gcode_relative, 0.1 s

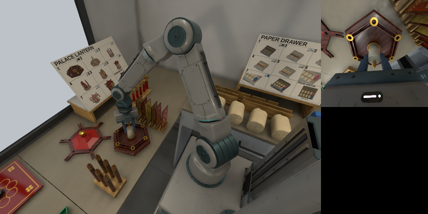R 469 -6 893, -16 13 -98, -65 -76 0, 34. Base. Camera 101 339 1525, 34 -63 -70, -87 -49 1

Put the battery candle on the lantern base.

G91 G1 X-0.1 Y-0.1 Z-2.8 A0.1 B0.2 C0.0 S0.1
